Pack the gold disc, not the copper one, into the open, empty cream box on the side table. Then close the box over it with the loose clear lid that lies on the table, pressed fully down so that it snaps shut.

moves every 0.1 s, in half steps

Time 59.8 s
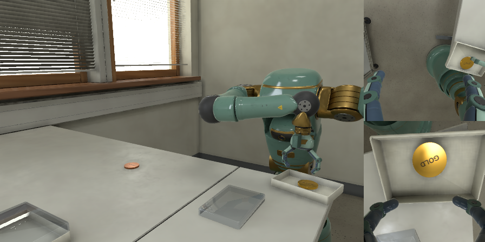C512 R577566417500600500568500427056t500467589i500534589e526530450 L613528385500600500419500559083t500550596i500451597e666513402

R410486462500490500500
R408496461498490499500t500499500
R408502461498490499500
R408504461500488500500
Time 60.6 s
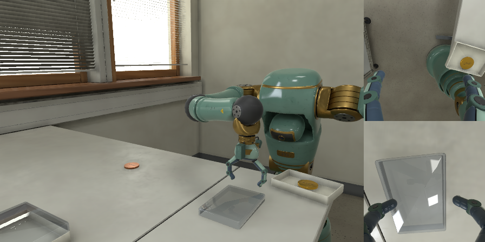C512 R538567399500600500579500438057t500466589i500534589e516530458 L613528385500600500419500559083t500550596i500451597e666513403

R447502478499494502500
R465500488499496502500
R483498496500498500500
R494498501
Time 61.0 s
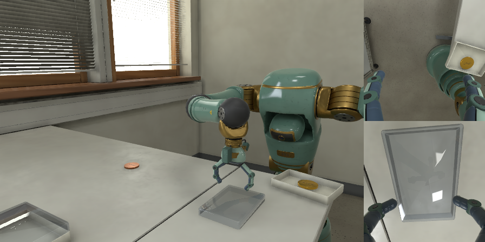C512 R532567396500600500580500440057t500466589i500534589e517530457 L613528385500600500419500559083t500550596i500451597e666513403

hold
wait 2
Rt500494502i500506502
Rt500481502i500519502
Rt500471497i500532496
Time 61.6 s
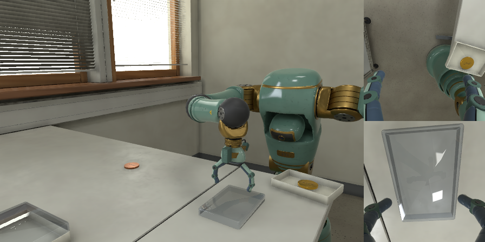C512 R532567396500600500580500440080t500455592i500545592e517530457 L613528385500600500419500559083t500550596i500451597e666513403

Rt500469490i500532490
Rt500478488i500522488
hold
hold
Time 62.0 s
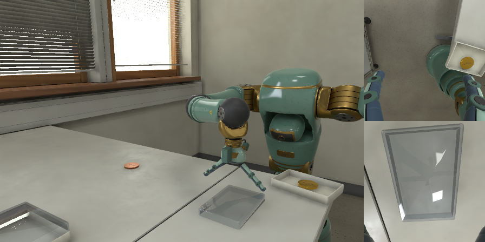C512 R532567396500600500580500440083t500428580i500572580e517530457 L613528385500600500419500559083t500550596i500451597e666513403

hold
R502518504t500503502i500496504e502502497
R503538502t500505504
R501542503t500505504i500496504
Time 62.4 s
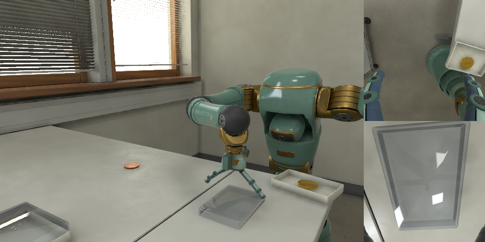C512 R532572396500600500580500440083t500431583i500570583e517531457 L613528385500600500419500559083t500550596i500451597e666513403

R501536503t500505504i500496503
R501528503i500496503
R501522503i500496503
Rt500503503i500495504
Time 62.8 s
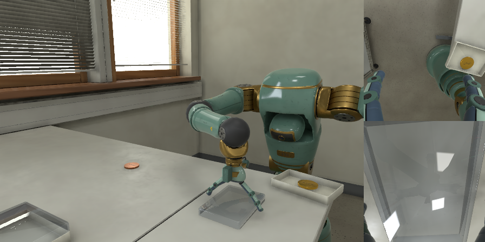C512 R532578396500600500580500440083t500435586i500565586e517535458 L613528385500600500419500559083t500550596i500451597e666513403

Rt500512508i500481511
Rt500503502i500494504
Rt500518508i500472509
Rt500500501i500502499
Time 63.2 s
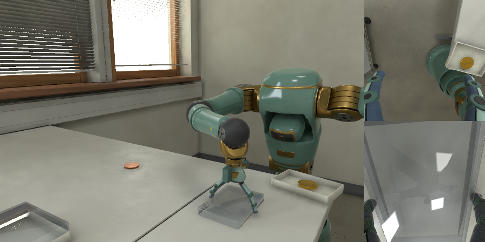C512 R532578396500600500580500440083t500444592i500553594e517535458 L613528385500600500419500559083t500550596i500451597e666513403

Rt500499500i500504498
Ri500506497
R501500503i500504498
Ri500501499
hold
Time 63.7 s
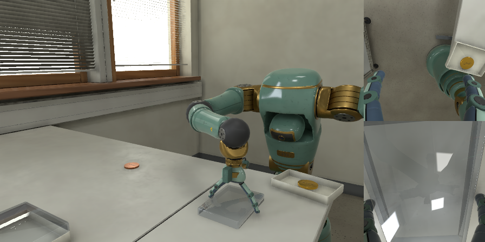C512 R532579396500600500580500440083t500441591i500558591e517535458 L613528385500600500419500559083t500550596i500451597e666513403

Ri500499501
Rt500506504i500495503
hold
Rt500501500i500494503
Rt500503502i500494503
Rt500509504i500485506
Rt500516506i500477507
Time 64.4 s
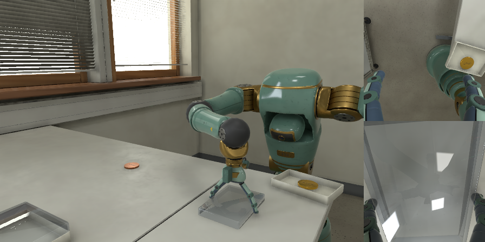C512 R532578396500600500580500440083t500444593i500554594e517535458 L613528385500600500419500559083t500550596i500451597e666513403

Rt500517506i500476507
Rt500517506i500476507
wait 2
R501478503
R504456505500496500500
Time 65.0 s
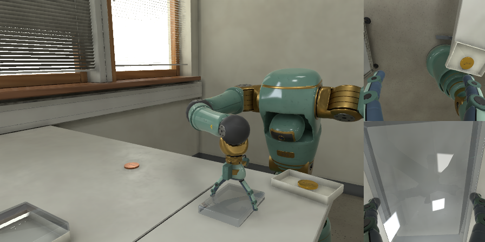C512 R532575396500600500580500441083t500446594i500554594e517534458 L613528385500600500419500559083t500550596i500451597e666514403

R519446511500486500500
R535446519500474500500
R558452528498456499500
R577464536498442499500
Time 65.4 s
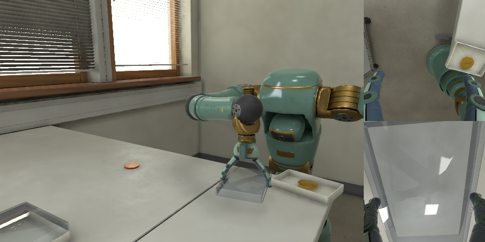C512 R542565400500600500593500463083t500446594i500554594e516529458 L613528385500600500419500559083t500550596i500451597e666513403

R587480540500436500500
R589490540500434500500e513494487
R589496540500434500500e517494485
R587498540500434500500
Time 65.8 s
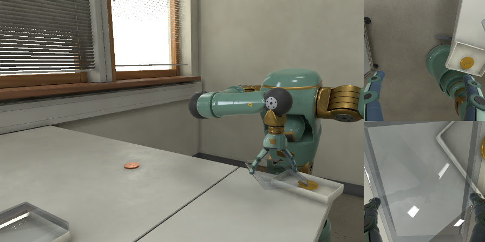C512 R562563408500600500599500512083t500446594i500554594e519528456 L613527385500600500419500559083t500550596i500451597e666514402

R585500539500436500500
R582504537500440500500
R576508535500444500500
R566510531501450498500
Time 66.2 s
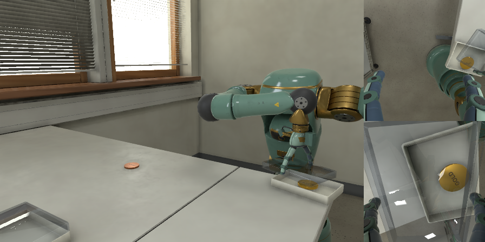C512 R579565416500600500584501554083t500446594i500554594e525529451 L613528385500600500419500559083t500550596i500451597e666514402

R549508524501462498500
R532506517500476500500
R518504510500488500500
hold
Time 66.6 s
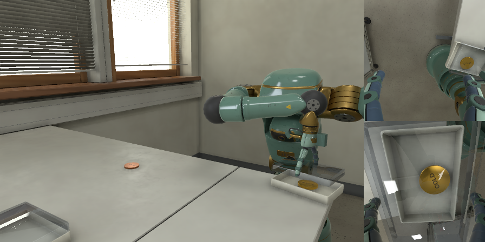C512 R585566418500600500575500567083t500446594i500554594e530530448 L613528385500600500419500559083t500550596i500451597e666514402

hold
hold
R499510504
R500520507
R499522504
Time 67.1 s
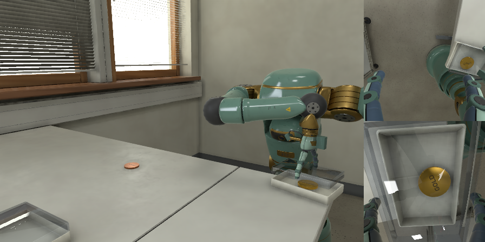C512 R585569419500600500575500566083t500446594i500554594e530532448 L613528385500600500419500559083t500550596i500451597e666514402

R499518502
R499514502
R501514503
R501514503t500515505i500475506
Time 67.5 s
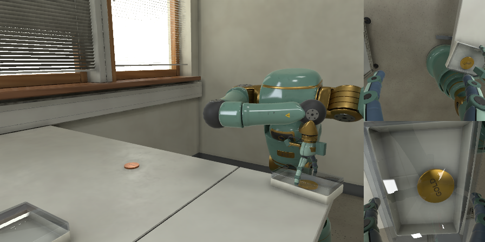C512 R585572419500600500575500566083t500446593i500554594e530534448 L613528385500600500419500559083t500550596i500451597e666513402

R501512503
R499512502
hold
R498506503
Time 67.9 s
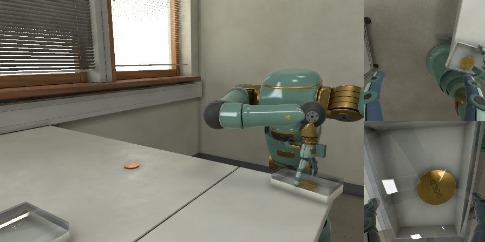C512 R585573419500600500575500566083t500445593i500554593e530534449 L613528385500600500419500559083t500550596i500451597e666514402

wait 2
R498504503t500512505i500482506
R498500503t500504502i500494503
R499496502t500499499i500501499
R501496503t500497498i500503498
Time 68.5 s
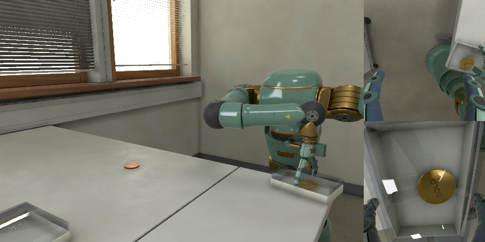C512 R585573419500600500575500566083t500444592i500556592e530534448 L613528385500600500419500559083t500550596i500451597e665514402

R499496504t500495496i500504497
Rt500484487i500516489
Rt500486490i500513491
Rt500491493
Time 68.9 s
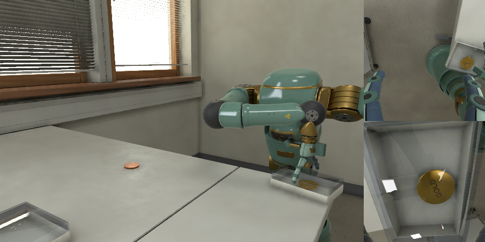C512 R585573419500600500575500566083t500430582i500569584e529534449 L613528385500600500419500559083t500550596i500451597e666514402

hold
R501494503
R501474503
R499452504
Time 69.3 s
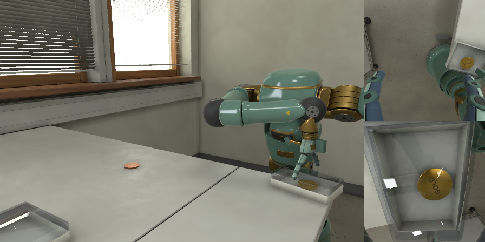C512 R585569419500600500575500566083t500431582i500567585e530533448 L613528385500600500419500559083t500550596i500451597e666514402

R496438517
R493430532e487458508
R489428541e483440515
R488432545e482436519
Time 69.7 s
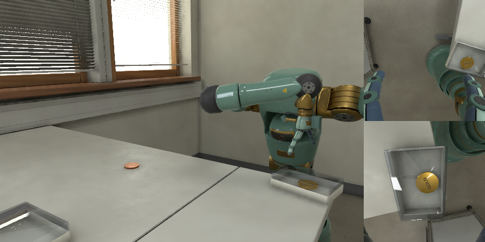C512 R583554425500600500575500566083t500431582i500567585e527523450 L613528385500600500419500559083t500550596i500451597e666513402

R491448538
R495466525
R497484515
hold
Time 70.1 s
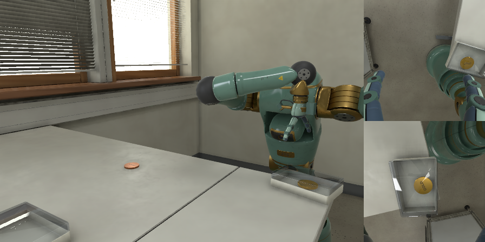C512 R582548430500600500575500566083t500431582i500567585e525517453 L613528385500600500419500559083t500550596i500451597e666513403

R501498503
hold
hold
hold
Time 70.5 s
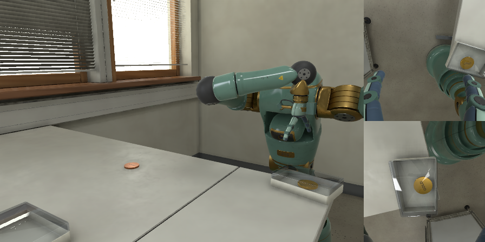C512 R582548430500600500575500566083t500431582i500567585e525517453 L613528385500600500419500559083t500550596i500451597e666513403

hold
hold
hold
hold
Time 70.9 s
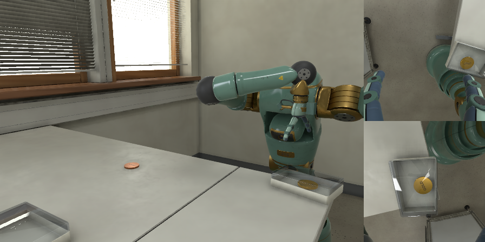C512 R582548430500600500575500566083t500431582i500567585e525517453 L613528385500600500419500559083t500550596i500451597e666513403

done
